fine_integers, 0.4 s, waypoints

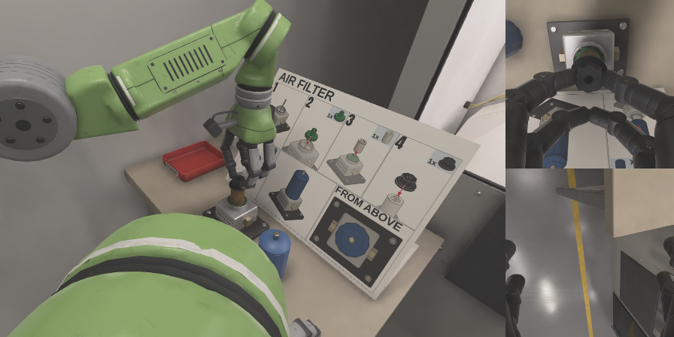R 442 -117 998, 34 8 -94, 92 21 34, 126, tips 18 -74 147, 18 74 147, -18 74 147, -18 -74 147. L 568 221 1003, -1 0 -100, -21 98 0, 19, tips 18 17 146, 18 -19 146, -18 -6 141, -18 5 141. Base. Camera 360 -178 1338, 40 71 -58, 90 -43 8
44189,-11722,99780,18064,22629,4007,12610,1842,-7387,14666,1842,7371,14671,-1842,7372,14671,-1842,-7371,14671,56841,22060,100255,3361,-31163,-2,1933,1831,1665,14591,1842,-1868,14619,-1842,-591,14139,-1842,543,14135,0,0,0

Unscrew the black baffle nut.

44152,-11730,99756,18063,22629,4006,12610,1842,-7381,14669,1842,7362,14675,-1842,7362,14675,-1842,-7362,14674,55861,23267,100384,16833,-26469,-15,472,1837,21,13886,1842,553,13578,-1842,386,13680,-1842,-406,13608,-14,-6,-1
